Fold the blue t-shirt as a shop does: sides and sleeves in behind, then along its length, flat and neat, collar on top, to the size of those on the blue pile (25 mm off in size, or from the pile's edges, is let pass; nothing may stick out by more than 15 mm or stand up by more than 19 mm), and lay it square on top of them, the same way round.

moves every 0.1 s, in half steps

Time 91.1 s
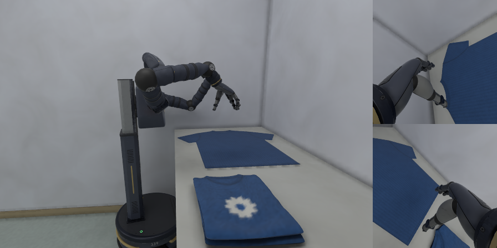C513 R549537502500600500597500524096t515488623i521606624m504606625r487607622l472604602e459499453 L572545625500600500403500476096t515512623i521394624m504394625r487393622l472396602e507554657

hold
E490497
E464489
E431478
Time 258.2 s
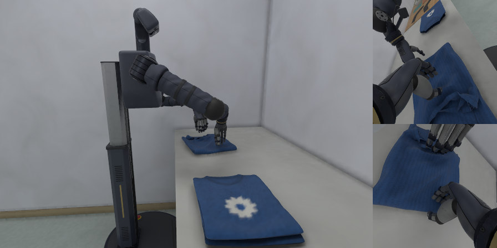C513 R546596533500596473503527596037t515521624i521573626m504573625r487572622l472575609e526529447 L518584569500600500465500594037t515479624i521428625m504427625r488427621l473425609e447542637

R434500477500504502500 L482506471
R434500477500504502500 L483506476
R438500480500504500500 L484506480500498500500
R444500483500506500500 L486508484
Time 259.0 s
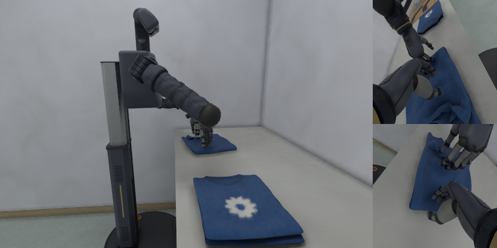C513 R523596525498596473509528596037t515521624i521573626m504573625r487572622l472575609e520534436 L512588562500600500464500593037t515479624i521428625m504427625r488427621l473425609e445545634

R488504496 L493528495
R496508498 L495532495
R498520500 L496532498500498500500
R500528500 L496530499
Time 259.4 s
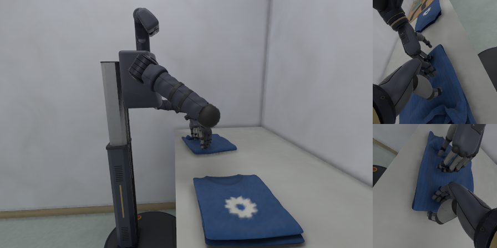C513 R522598525497596473510527596037t515521624i521573626m504573625r487572622l472575609e520534436 L511594561500600500463500593037t515479624i521428625m504427625r488427621l473425609e442547633

R500530500 L496526499
R500526500 L496522498
R500516500 L498514500
Ri500501500 L500506500
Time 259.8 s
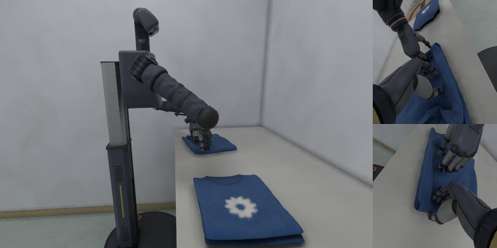C513 R522603525497596473510527596036t515521624i521571625m504572625r487572622l472575609e519536436 L510599561500600500463500593037t515479624i521428625m504427625r488427621l473425609e441547632

hold
Rm500501501
Ri500503500
L500504502
Ri500504501 L499508504
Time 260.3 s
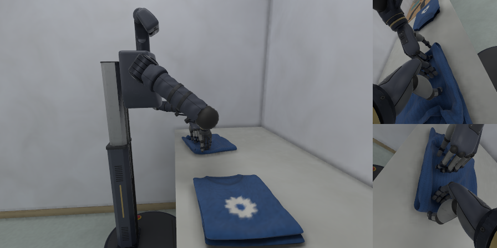C513 R522603525497596474510527596036t515521624i521571625m504571625r487572622l472575609e518536436 L510599561500600500463500593037t515479624i521428625m504427625r488427621l473425609e441547632

Rm500502501 L497512508
Ri500504501 L497512510
L496508512
Ri500505501 L496504512
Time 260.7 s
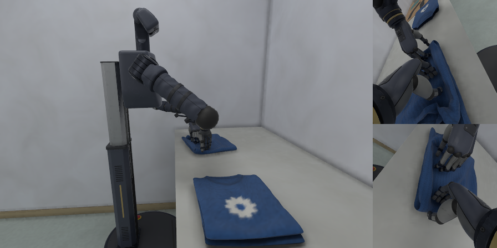C513 R522603525497596474510527596036t515521624i521571625m504572625r487572622l472575609e518536436 L509602563500600500463500593036t515479624i521428625m504427625r488427621l473425609e440547633

Rm500502501 L494502513
L494500515
L494500517
Ri501505501m500502501 L493500519
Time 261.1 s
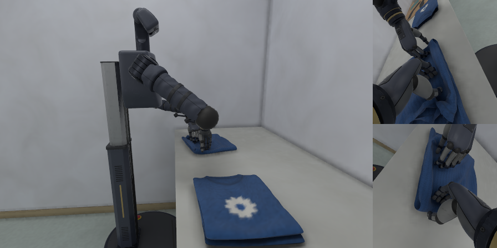C513 R522603525497596474510527596036t515521624i521571625m504572625r487572622l472575609e518536436 L508602566500600500463500593037t515479624i521428625m504427626r488427621l473425609e438544635

L491500521
Ri501506501 L491500521
L491500521e487488510
Ri500506501m499503500 L491500521
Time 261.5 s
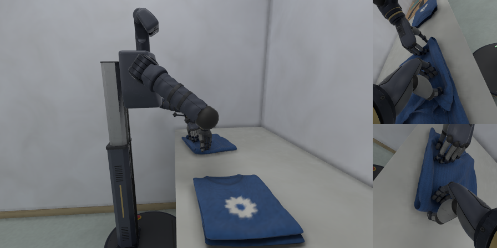C513 R522603525497596474510527596036t515521624i521571625m504572626r487572622l472575609e519536436 L506602570500600500463500593037t515479624i521428625m504427626r488427621l473425609e436541638

L491502523
L493502521
Ri500506501m500502501 L493502521
L493500519
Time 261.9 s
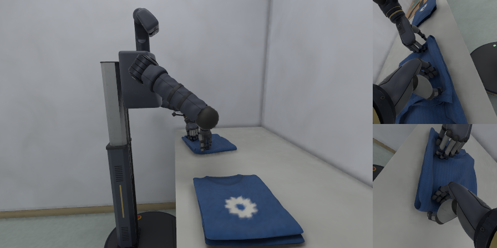C513 R522603525497596474510527596037t515521624i521572625m503573625r487572622l472575609e519536436 L504602575500600500463500593037t515479624i521428625m504427626r488427621l473425609e433537640

Ri500507501 L494500517
L494500513
Ri501507501 L497500508
hold
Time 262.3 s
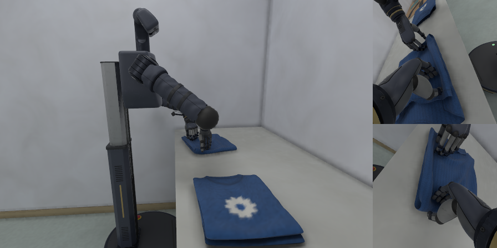C513 R522603525497596474510527596037t515521624i521572625m504573625r487572622l472575609e519536436 L503602578500600500463500593037t515479624i521428625m504427626r488427621l473425609e432534642

Rm501501501
hold
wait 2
L498502512
Rm500502500 L495502524
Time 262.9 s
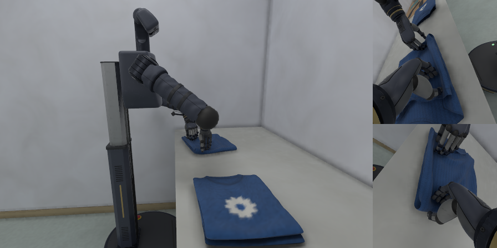C513 R522603525497596474510527596037t515521624i521572625m504572626r487572622l472575609e519536436 L503602579500600500463500593037t515479624i521428625m504427626r488427621l473425609e432533643

L492504529
Ri500507501 L492504529
L494502528
Rm499501501 L497498526
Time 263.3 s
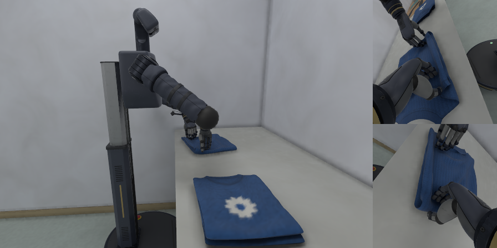C513 R522603525497596474510527596037t515521624i521572625m504573625r487572622l472575609e519536436 L501602585500600500463500593036t515478624i521428625m504427626r488427621l473425609e431528645

Ri500508501 L499484520
L502470514
Rm500501500 L505464509
L509462505
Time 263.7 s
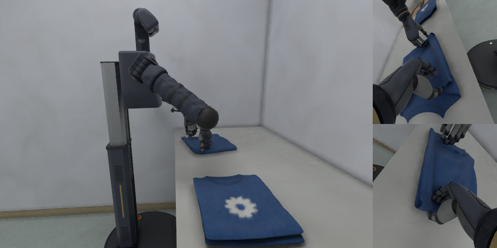C513 R522603525497596474510527596037t515521624i521572626m504573625r487572622l472575609e519536436 L502596588500600500463500593036t515479624i521428625m504427626r488427621l473425609e431523648

L512462502
L516462502
L520464501
L522466501
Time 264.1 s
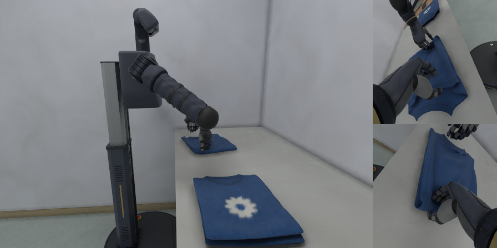C513 R522603525497596474510527596037t515521624i521572626m504573625r487572622l472575609e519536436 L505588588500600500463500593036t515479624i521428625m504427626r488427621l473425609e433519650

L526466499
L528466500
Ri500508500 L531468498
L534470498
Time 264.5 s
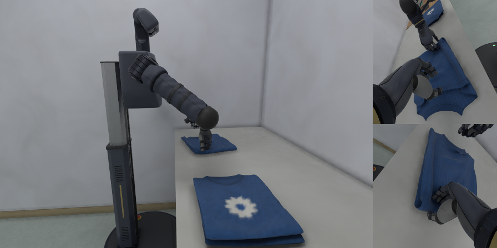C513 R522603525497596474510527596037t515521624i521573625m504573625r487572622l472575609e519536436 L511581588500600500463500593036t515479624i521428625m504427626r488427621l473425609e436521650

L535472496
Ri501506501m501501501 L535476494
L535478494
L537480495
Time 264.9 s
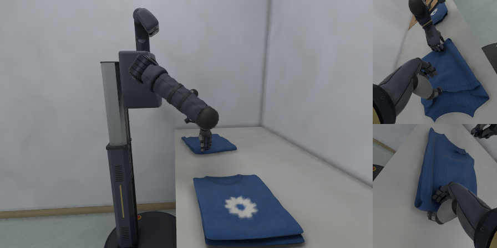C513 R522603525497596474510527596037t515521624i521573625m504573625r487572622l472575609e519536436 L518576587500600500463500593036t515479624i521428625m504427626r488427621l473425609e442526648

L535482494
Rm500501500 L531484494
Ri500506501 L529486494
L527488493
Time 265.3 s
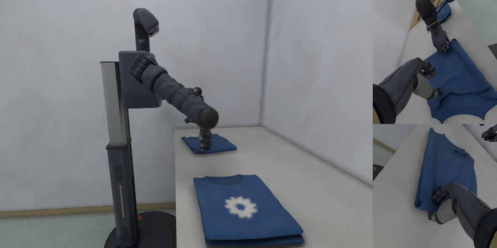C513 R522603525497596474510527596037t515521624i521573625m504573625r487572622l472575609e519536436 L525572586500600500463500593036t515479624i521428625m504427626r488427621l473425609e449530645

Ri500505501
hold
Rm499501500
L502500500
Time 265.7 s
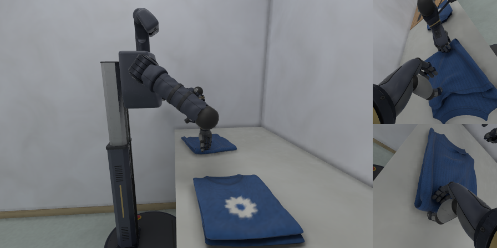C513 R522603525497596474510527596037t515521624i521573625m504573625r487572622l472575609e519536436 L527571585500600500463500593036t515479624i521428625m504427626r488427621l473425609e451531645

L502500500
Rm500501501
hold
R500498498
R500484498
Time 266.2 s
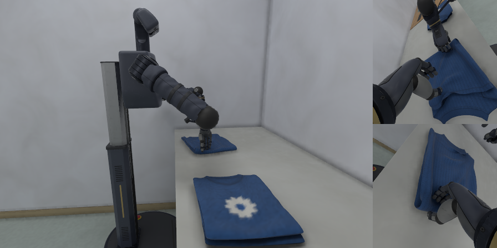C513 R522602525497596473510527596038t515521624i521573625m504573626r487572622l472575609e519536436 L527571585500600500463500593036t515479624i521428625m504427626r488427621l473425609e451531645

R500470500i500504501
R500458500m500499500
R501456496502502500500i500496500
R501456492508506499500i500495499
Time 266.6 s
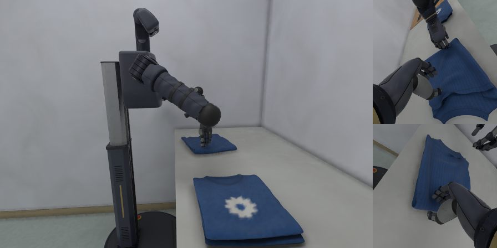C513 R522594525497597474511526596038t515521624i521575626m504573626r487572622l472575609e520533435 L527571585500600500463500593036t515479624i521428625m504427626r488427621l473425609e451531645

R500456484512508498500
R500456472512510498500
R501460460514510498500
R500462450514508498500
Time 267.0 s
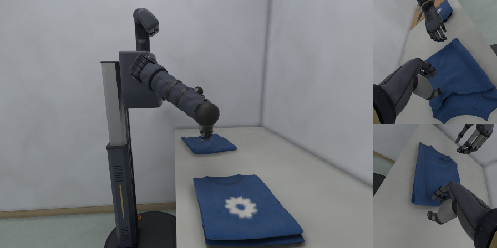C513 R522584518498599485519515597037t515521624i521573625m504572626r487572622l472575609e517530424 L527571585500600500463500593036t515479624i521428625m504427626r488427621l473425609e451531645

R500466441514508498500e466466423
R502470436512508498500
R503476434512508498500
R500482436512508498500
